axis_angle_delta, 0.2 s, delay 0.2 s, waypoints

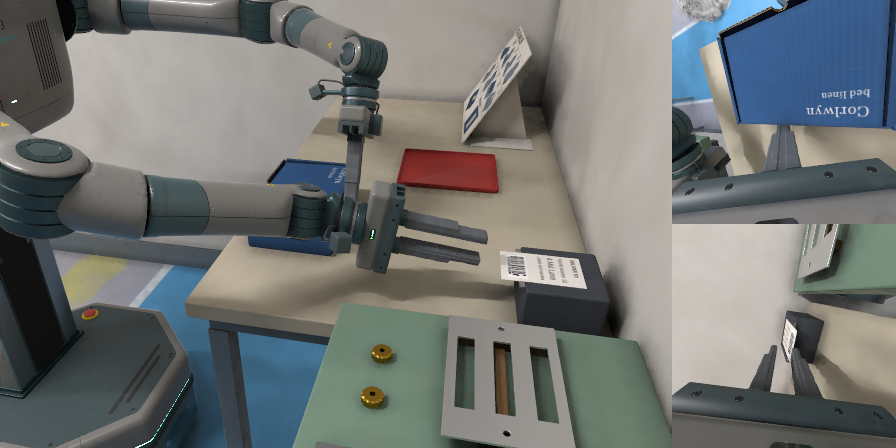R 975 -202 883, 98 10 -18, -18 -2 -98, 26. L 756 -20 846, -1 -42 -91, 1 91 -42, 0. Base. Camera 923 -908 1313, -19 85 -50, 98 21 -1

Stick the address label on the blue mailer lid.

right position: 2.1 0.2 -2.1; rotation: -0.29 -0.64 0.71 0.7
left position: 0.1 0.0 0.0; gripper: 0.2
base: 0.0 0.0 0.0
